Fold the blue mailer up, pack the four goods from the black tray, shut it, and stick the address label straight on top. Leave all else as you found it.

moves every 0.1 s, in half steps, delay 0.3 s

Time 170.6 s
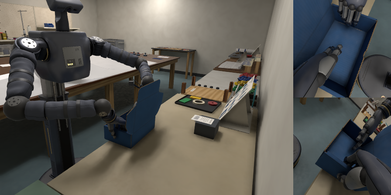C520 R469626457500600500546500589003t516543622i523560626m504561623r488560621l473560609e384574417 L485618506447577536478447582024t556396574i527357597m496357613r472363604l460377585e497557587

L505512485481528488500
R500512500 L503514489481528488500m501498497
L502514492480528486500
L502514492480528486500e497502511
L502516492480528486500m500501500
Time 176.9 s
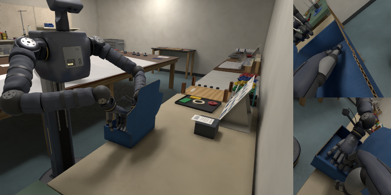C520 R469610452500600500546500589031t515524624i521570626m504570626r487571621l472572609e384567412 L482638484501600502543498590029t556396574i526359600m504346602r483355598l460377585e490571580

hold
Lm500504505
R500500500
hold
R499504498
R498512492 Lm500504504
R497518490
R499518494
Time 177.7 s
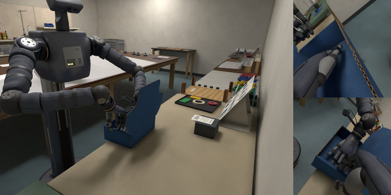C520 R469610452500600500546500589031t515524624i521570626m504570626r487571621l472572609e384567412 L483638484501600502543498590029t556396574i526359600m504346602r483355598l460377585e490571580

R499518498
R500520500 Lm501504505
R499526498
R501528497
R500530496 Lm502504504
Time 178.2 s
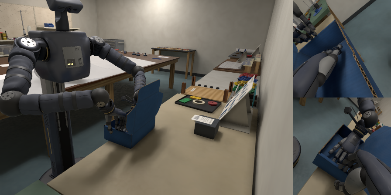C520 R468613451501600501546499589030t515524624i521569625m504569625r487571621l472572609e383568413 L482638484501600502543498590029t556396574i526359600m504346601r483355598l460377585e490571580

Ri499504501m500503500 Lm502505505
Rm500504501 L502504499m502504504
Ri499505502 L501496497m502505505
Ri499506502m500504501 L501490497
Rm500505502 L502488496
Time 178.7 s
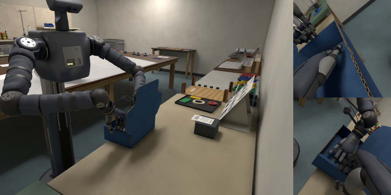C520 R468613452501600502546498589028t515524624i521567624m504568624r487571621l472572609e383569413 L482638484501600502543498590029t556396574i526359600m504346601r483355598l460377585e490571580

Ri499507503 L503486498m501503502
L502482496m500497497
L503486498m499496496
Ri500507502 L505494497
Ri500508501m501503501
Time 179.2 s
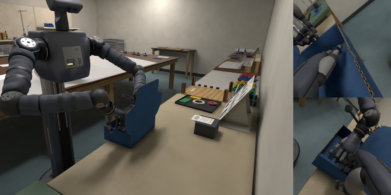C520 R468613452501600502546497589030t515524624i521568625m504570625r487571621l472572609e383569413 L482635484501600503543496590026t556396574i526359600m505352607r483355598l460377585e491569579

hold
Lm499499499
Ri499508502
Ri499509502 Lm499498499
Rm500502501 L506504494m499498498
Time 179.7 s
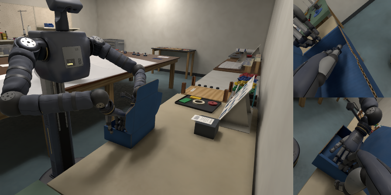C520 R468613451501600502546497589030t515524624i521568625m505571625r487571621l472572609e383569413 L482633484501600504543496590028t556396574i526359600m505348603r483355598l460377585e492569579

Rm499502502 Lm500497497
Lm499496495
Ri499510502 Lm499496495
hold
Lm498496495
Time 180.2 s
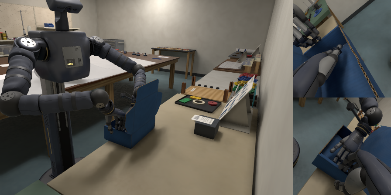C520 R468613451501600502546497589030t515524624i521568625m504571625r487571621l472572609e383569413 L482633483501600504543496590028t556396574i526359600m505348605r483355598l460377585e492569579

R500532496i500511502 L502502492
R501534497m500502501 L500502488m498496494
R501538497i500512502 L499502487
R501540497
R501544497i500514502
R501546497m500503502 Lm497493490
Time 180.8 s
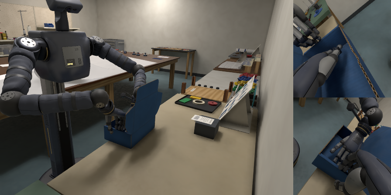C520 R468613452502600502546497589030t515524624i521568625m504570625r487571621l472572609e383569413 L482633483501600504543496590028t556396574i526359600m505349605r483355598l460377585e492569579

R501548497 L500506493m497493489
R501550497i500516503 L502508492m497492489
R500552496i499518503 L501510490m498492488
R500554496i499519503m499506503 L501510490m498492487
Ri499521503m499507503 L501512490m498491485
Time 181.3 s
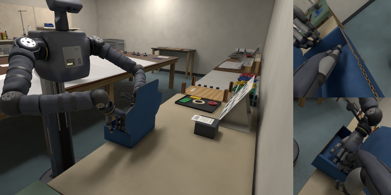C520 R469613452502600503546497589028t515524624i521566624m504568624r487571621l472572609e383569413 L482633483501600503543497590027t556396574i526358600m504351607r483355598l460377585e492569579

Rm499508503 L502514487m498491485
Ri500523503m499509503 L502514487m498492486
Ri500524503 L500512488m498492488
Rm499510503 L499512487m498491489
Ri500525503m500510504 L499512487
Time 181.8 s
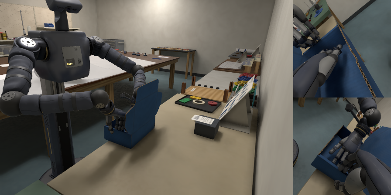C520 R469613452503600503546496589027t515524624i521565624m504567624r487571621l472572609e383569413 L482634483501600502543497590028t556396574i526358600m504349601r483355598l460377585e491570579

Rm500511504 L499514487
Ri500526503 Lm499491491
hold
Rm499512504 Lm499491492
Ri499527502
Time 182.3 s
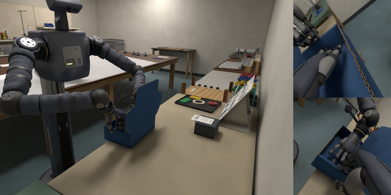C520 R469613452502600503546496589027t515524624i521565624m504568624r487571621l472572609e383569413 L482636483501600501543498590029t556396574i526358599m504348599r483355598l460377585e491571579

Lm499492491
Ri499528502m499512504
R501546497 L501508490
R501536497m500512504 L504508495m499492490
R501526497i500527501m500512504 L507508500
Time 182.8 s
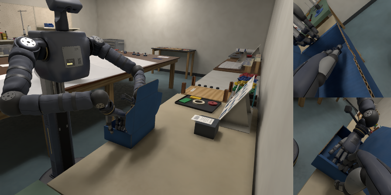C520 R469613452502600503546497589028t515524624i521566624m504569625r487571621l472572609e383569413 L482636483501600501542499591029t556396574i526358599m504347602r483355598l460377585e491571579

R502512499i500512500 L508504502m499493491
R498492497i501484499 L505500501
R499476498i501479499
R502466499i500484499m499500500 L500500500
R500464500m500491497 Lm500501502
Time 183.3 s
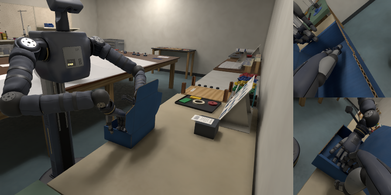C520 R468613451500600501546499589042t515524624i521586626m504577628r487571621l472572609e383568413 L484637484501600503543497590032t556396574i526358599m504341595r483355598l460377585e491570580

R498478501m500490497 L502500508m501504506
Ri500499500 L506498513m501505507
L509498515m501504505
L508498514m500503503
L505498511m500502502
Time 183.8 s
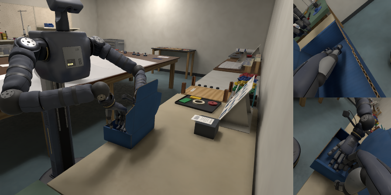C520 R468606451500600500546500589032t515524624i521570625m504571626r487571621l472572609e384566412 L484636486501600504543496590031t556396574i526358599m504343598r483355598l460377585e491570581

hold
Lm500501501
hold
hold
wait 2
L497500502
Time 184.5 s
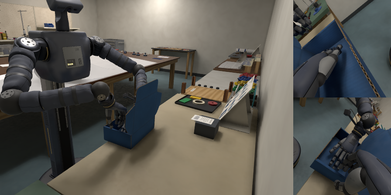C520 R468606451500600500546500589031t515524624i521570625m504570626r487571621l472572609e384566412 L485636488501600504543496590029t556396574i526358599m504347602r483355598l460377585e491569583

hold
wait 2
R482478483 L507488512
R464452464 L513476525
R461426456500502500500 L516464530500498500500
R468410459500506500500e472454473 L514456531500496500500
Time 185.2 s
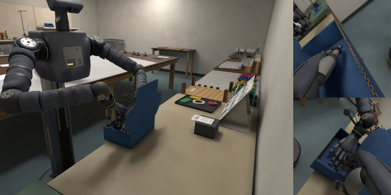C520 R468606451500600500546500589031t515524624i521570625m504570626r487571621l472572609e384566412 L485636488501600504543496590029t556396574i526358599m504347602r483355598l460377585e491569584

R478402460500514500500e474448473 L510442536500492500500
R482402462501524502500 L504428537500488500500
R485408467501532502500 L492422537500484500500e507456550
R488416472500536500500 L481424535502482499500
R493430476500538500500 L480438529503484501500
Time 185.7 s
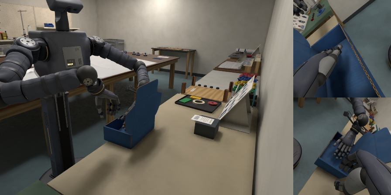C520 R460584440500600500553500585031t515524624i521570625m504570626r487571621l472572609e374553404 L489623497501600504539496592029t556396574i526358599m504347602r483355598l460377585e493561596

R496440482500538500500 L485454521501486502500
R501448486500538500500 L493476511
R502452487500538500500
R502456487500536500500 L500500500
R502460487500536500500
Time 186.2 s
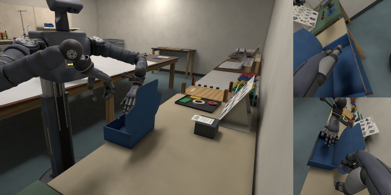C520 R457565434500600500576500565031t515524624i521570625m504570626r487571621l472572609e369547401 L485607504501600504526496596029t556396574i526358599m504347602r483355598l460377585e494554604

R504464491500538500500
R505464492500538500500
R506466494500538500500
R506468494500538500500
R506470494500538500500
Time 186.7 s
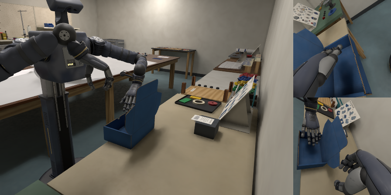C520 R458552430500600500595500531031t515524624i521570625m504570626r487571621l472572609e368540400 L485606505501600504526496597029t556396574i526357598m504347602r483355598l460377585e494554604

R508472493500536500500
R507478496500530500500
R505482497498522501500
R503490498498512501500
hold
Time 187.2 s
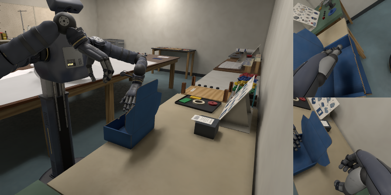C520 R460544428500600500600500497031t515524624i521570625m504570626r487571621l472572609e372536400 L485606505501600504526496597030t556396574i526357598m504347602r483355598l460377585e494554604

Li500498498
R500500500500500500500
Li500501500
L500500500t510508504i499506506m500502502
Lt523533520i497516515m500513511r501506506l501501502
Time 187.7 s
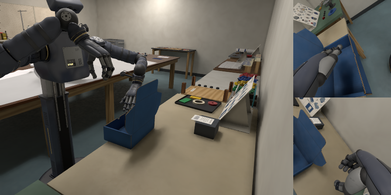C520 R460542428500600500599500489031t515524624i521570625m504570626r487571621l472572609e374535400 L485606505501600504526496597030t556396574i526356597m504347602r483355598l460377585e494554604

Lt514562538i496523519m500528518r502516514l503505506
Lt479584544i496530520m500531517r504523517l507511512
Lt441584529m500530511r504528516l509512512
Lt446555511i499513507m500520506r503521510l508513510
Lt469528498r501513505
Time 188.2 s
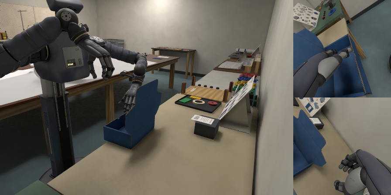C520 R460542428500600500599500489031t515524624i521570625m504570626r487571621l472572609e374535400 L485606505501600504526496597046t577427594i524372611m504362614r484362605l461379587e494554604

Lt490510498m500504501l502503503
Lt496503499l501501501
L499500498500498500500t497493501i500506502m500504500r500504500l501503502
L495500496500490500500t498484502i500517502m500512500r500512500l501509505
L488500491499478498500t499485501i500515501r500513500l501509505
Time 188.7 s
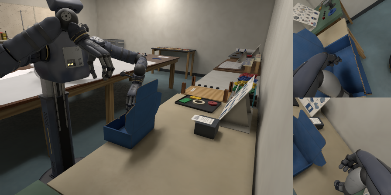C520 R460542428500600500599500489031t515524624i521570625m504570626r487571621l472572609e374535400 L485606505501600504526496597096t517512623i521395624m504393626r488393621l471395601e494554604

L483500487499470498500t500489500i500510500m500511500r500513500
L482500485497466499500t500491500i500509500m500512500r500513500l500508503
L482500485497464499500t500488500i500510500m500512500r500513500l500510503
L480500486500464500500t500488500i500510500m500512500r500512500l500510502
L482500485500464500500t500490500i500511500m500512500r500512500l500514500
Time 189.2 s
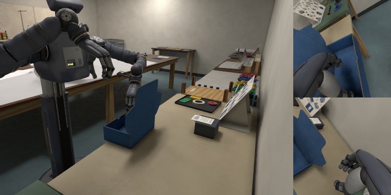C520 R460542428500600500599500489031t515524624i521570625m504570626r487571621l472572609e374535400 L482606502501600504508496600070t515494625i521412626m504408626r488409621l473405607e493556604

L482500485499464498500t500491500i500507500m500512500r500511500l500511500
L482500485497464499500t500498500i500507500m500506500r500505500l500510500
L482500485497464499500t500497500m500505500r500503500l500505500
L483500487499464498500t501492498i500507499m500503499
L482500485499464498500t500497500i500501500m500502500l500501500e497524460
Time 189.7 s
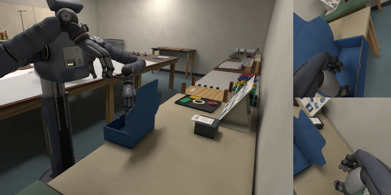C520 R460543428500600500599500489031t515524624i521570625m504570626r487571621l472572609e374535400 L477606499500600503475497597036t515478625i521428626m504428626r488429621l472424609e492562598

L482500485499464498500i500499500
L482502485499464498500i500498500
L482502485499464498500
L482502485499464498500
L482502485500464500500
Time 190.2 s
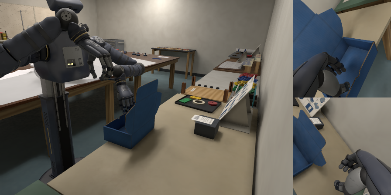C520 R460542428500600500599500489031t515524624i521570625m504570626r487571621l472572609e374534400 L473606495500600501444499583029t515475625i521431626m504431626r488430621l472428609e490570588

L482504485500464500500
L482506485499464498500
L482512485499466498500e479524450
L488528491499480498500e484518474
L495542496e488514500
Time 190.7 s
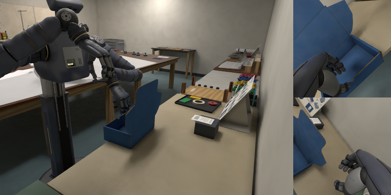C520 R460543428500600500599500489031t515524624i521570625m504570626r487571621l472572609e374534400 L468607491500600500421500562030t515475625i521431625m504431626r488430621l472428609e487577576

L500552500e489514513
L503550501500500500500e490512515
L501542502
L500532500
L500518500
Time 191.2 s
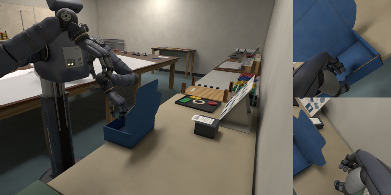C520 R460542428500600500599500489031t515524624i521570625m504570626r487571621l472572609e374534400 L466615489501600500413501548030t515475625i521431625m504431626r488430621l472428609e482582571

hold
hold
hold
hold
hold
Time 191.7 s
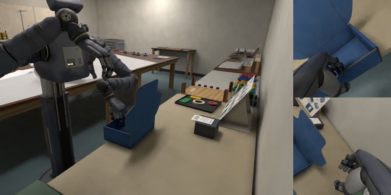C520 R460543428500600500599500489031t515524624i521570625m504570626r487571621l472572609e374534400 L466623489501600500412501548030t515475625i521431625m504431626r488430621l472428609e481584573

hold
L500498500
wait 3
Lt500493500i500505500m500506500r500505500l500505500
hold
Lt500493500i500505500m500506500r500505500l500505500
Lt500494500i500506500m500506500r500505500l500506500
Lt500494500i500505500m500506500r500505500l500506500
Lt500494500i500506500m500506500r500505500l500506500
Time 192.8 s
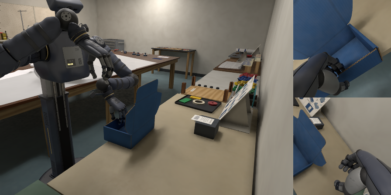C520 R460542428500600500599500489031t515524624i521570625m504570626r487571621l472572609e374534400 L466622489501600500412501548018t515469625i521436626m504437626r488435621l472433609e481584573

Lt500494500i500506500m500506500r500505500l500506500
Lt500494500i500506500m500506500r500505500l500506500
Lt500495499i500506499m500505499r500505500l501506500
Lt501487495i499506497m500504497r500507500l501506500
Lt503474488i499511494m500506495r500506500
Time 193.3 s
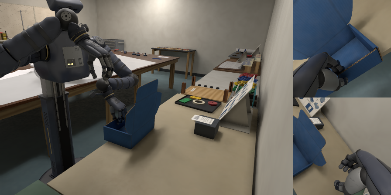C520 R460542428500600500599500489031t515524624i521570625m504570626r487571621l472572609e374534400 L466622489501600500412502548001t515461625i521445626m504445626r488443622l472443610e481584573

Lt505464480i498516491m500509494r501505498
Lt504466481i499517492r501506497l501502499
Lt504468483i501519492m501509496l500501499
Li502521491r500503499
Lt501469483
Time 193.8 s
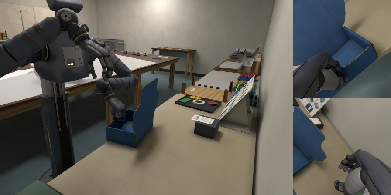C520 R460543428500600500599500489031t515524624i521570625m504570626r487571621l472572609e374534400 L466622489501600500413501549000t515457624i517444625m503447625r488449621l473449609e481584573

hold
hold
L509500511
L518500522
L523500530
L526500536
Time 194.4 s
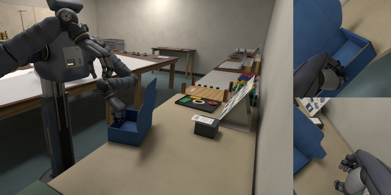C520 R460543428500600500599500489031t515524624i521570625m504570626r487571621l472572609e374534400 L466622489502600499412502548000t517457624i522445626m504447625r487450621l473450609e481584573

L530500538t500468483i497519491r501504498
L534500540e514478550
L535498542e514474554
L537498545e509472558
L539500549
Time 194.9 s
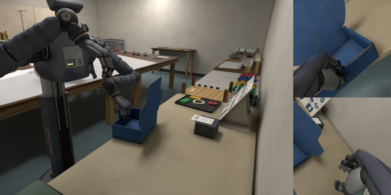C520 R460543428500600500599500489031t515524624i521570625m504570626r487571621l472572609e374535400 L474622499501600500413501548000t519458624i527446625m504447625r487449621l473450609e484580586

R498500501 L540500551t498466482m500507497l501501500
L541500552
L541500552500502500500
L543500556t497466482i492518491l502501499
L545498555
